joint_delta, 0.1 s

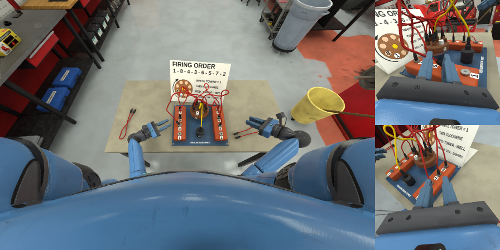R joints 53 -1 114 67 -105 109, 431 -349 221, 66 61 -45, 68 -73 0, 23. L joints 21 -7 85 93 -81 61, 466 125 127, 49 -87 1, -83 -48 -29, 23. Torso joints 806. Base. Head 0 63. Camera 93 0 832, 45 0 -89, 0 -100 0

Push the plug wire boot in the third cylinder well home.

L482486503499539616500 B500500500
